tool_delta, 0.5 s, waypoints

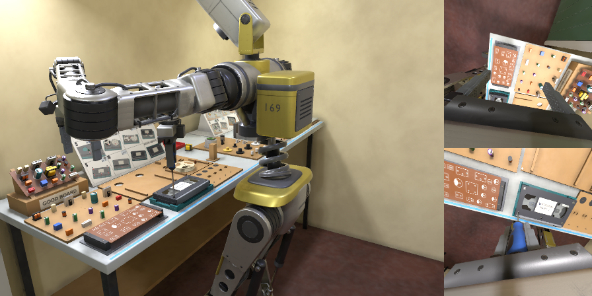R -163 341 972, -1 100 1, 9 -1 100, 25. L -370 260 826, 0 100 0, -84 0 54, 110. Base. Camera 1304, -1 30 95, 100 2 0

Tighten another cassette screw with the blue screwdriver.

R501500509501500569490 L501501500500500500500
